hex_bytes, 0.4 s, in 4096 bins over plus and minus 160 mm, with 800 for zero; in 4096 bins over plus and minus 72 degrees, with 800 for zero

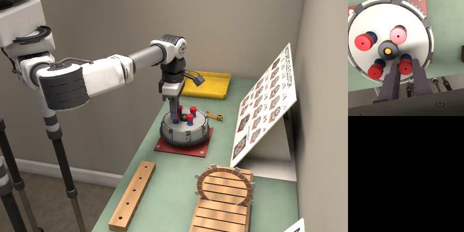R -14 568 930, 0 100 0, -22 0 -97, 20. Base. Camera 685, -2 53 85, 100 3 0

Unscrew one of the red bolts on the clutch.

7FF8067F18047FB252FFC800800800
